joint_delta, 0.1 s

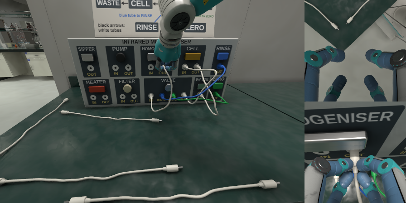R joints 106 31 -110 83 -123 53 54, 650 -92 188, 74 -4 -68, -51 -68 -52, 12, tips 0 -13 122, 12 0 122, 0 12 121, -13 0 122. L joints 93 87 -61 126 -62 99 -26, 331 300 331, 0 0 -100, 0 -100 0, 40, tips 0 27 123, 27 0 123, 0 -27 123, -27 0 123. Torso joints 429. Base. Head -5 26. Camera 169 -7 273, 90 -7 -44, -8 -100 0

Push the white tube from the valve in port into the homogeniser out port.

R516519504551494522522514t500495501i506500501m500508502r494500501 L500500500500500500500501t500500500i500500500m500500500r500500500 E499500
